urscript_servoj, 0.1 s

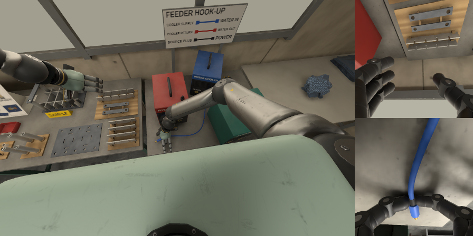R joints 63 5 -124 75 -34 -5 -39, 373 68 2, -12 30 -95, -95 -31 2, 7, tips 0 -15 129, 23 104 128, 0 10 131, -23 103 129. L joints 114 73 -114 119 -59 -10 29, 562 338 402, 48 -13 -87, 25 97 0, 59, tips 0 39 145, 23 -38 147, 0 -38 146, -23 -38 147. Torso joints 938. Base. Camera 117 -7 844, 44 -7 -90, -15 -99 0
servoj([1.1026, 0.0833, -2.1625, 1.3122, -0.6004, -0.0883, -0.6729]) # right
rq_move(241) # right
set_thumb([0.000, -0.015, 0.129]) # right
set_index([0.023, 0.104, 0.128]) # right
set_middle([0.000, 0.010, 0.131]) # right
set_ring([-0.023, 0.103, 0.129]) # right
servoj([1.9900, 1.2701, -1.9957, 2.0730, -1.0344, -0.1684, 0.5069]) # left
rq_move(135) # left
set_thumb([0.000, 0.039, 0.145]) # left
set_index([0.023, -0.038, 0.147]) # left
set_middle([0.000, -0.038, 0.146]) # left
set_ring([-0.023, -0.038, 0.147]) # left
set_torso([0.938])
set_base([0.000, 0.000, 0.0000])

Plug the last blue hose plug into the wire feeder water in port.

servoj([1.0965, 0.0864, -2.1659, 1.3131, -0.5902, -0.0965, -0.6765]) # right
rq_move(255) # right
set_thumb([0.000, 0.000, 0.119]) # right
set_index([0.023, 0.097, 0.134]) # right
set_middle([0.000, -0.014, 0.112]) # right
set_ring([-0.023, 0.097, 0.134]) # right
rq_move(134) # left
set_base([0.000, 0.000, -0.0001])
